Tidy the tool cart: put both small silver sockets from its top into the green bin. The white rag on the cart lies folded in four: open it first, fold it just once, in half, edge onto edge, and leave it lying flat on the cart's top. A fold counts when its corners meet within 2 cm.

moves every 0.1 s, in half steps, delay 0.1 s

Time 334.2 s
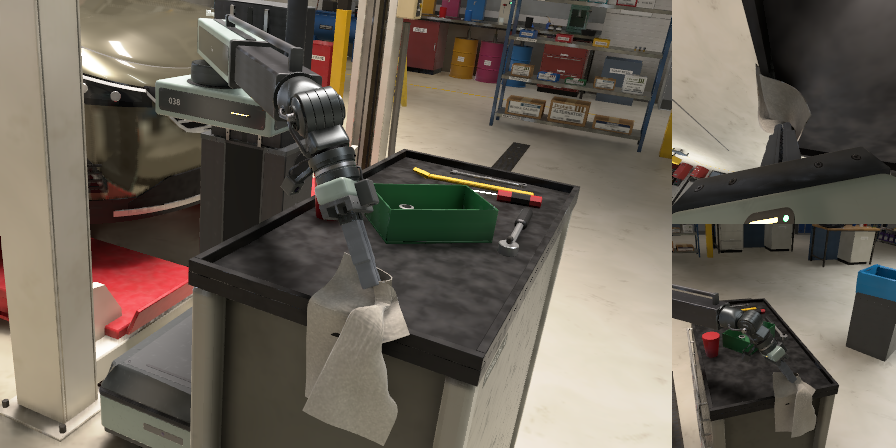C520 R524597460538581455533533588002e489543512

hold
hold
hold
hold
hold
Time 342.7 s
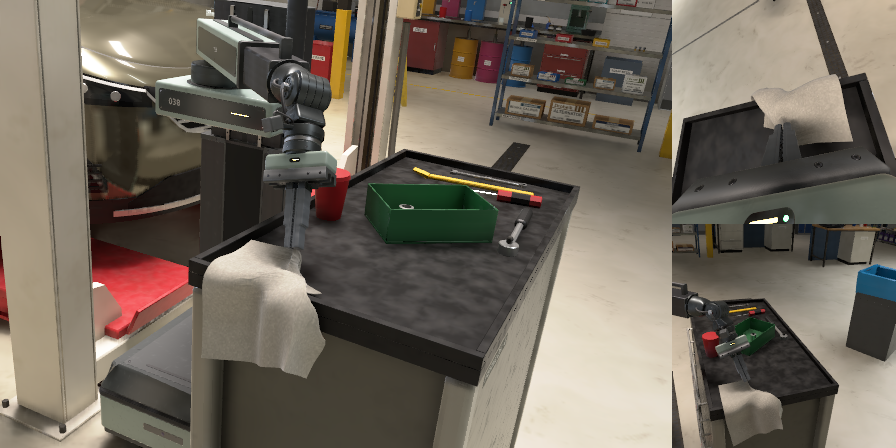C520 R494598489502582443409525532002e483543550

R506502511503496500500
R508502510503496500500
R508502510
R506500511503496500500
R506500511
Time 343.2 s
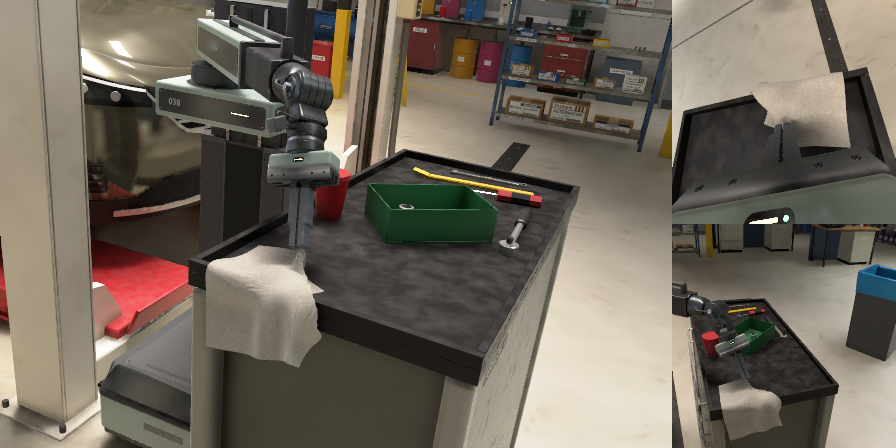C520 R496598492503583444408524530002e483543551

R508502510
R508504510501498501500
R508502510501496501500
R506500511503496500500
R506502511501496499500
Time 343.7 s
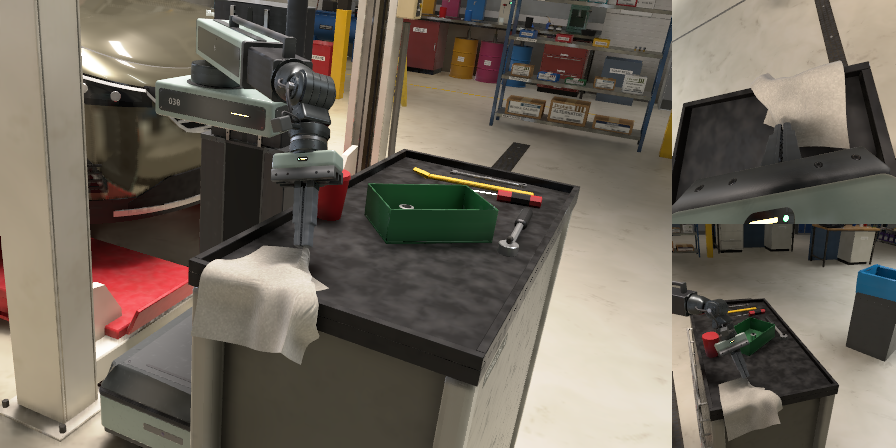C520 R498599494505584445407524528002e484543553

R506502511
R506502511501496501500
R508500510
R506502508503496500500
R506502511
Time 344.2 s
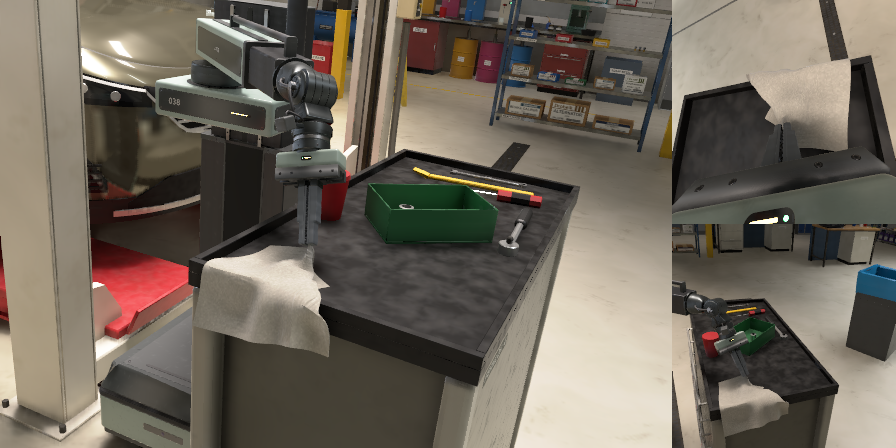C520 R500599497506584447406523526002e485543555

R506502511503496500500
R506502511
R508502510
R508500510500496500500
R508500510
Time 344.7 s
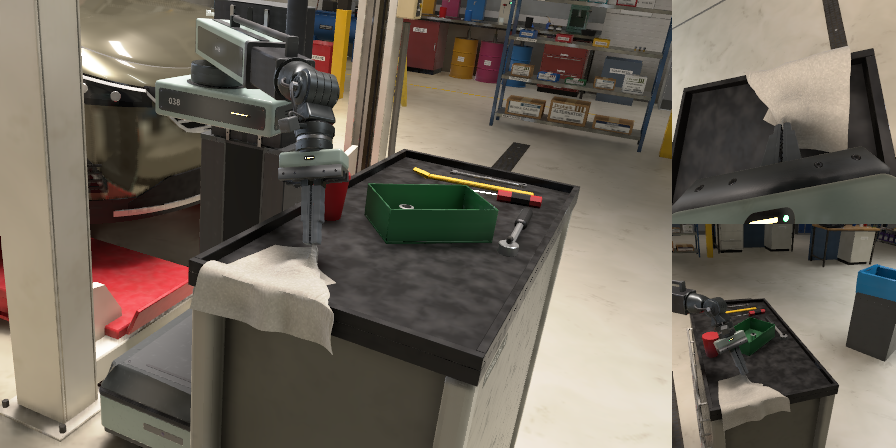C520 R501600500507585448406523524002e485543557

R506502511503496500500
R506502511
R508502510501496501500
R508502510
R506502511501496499500
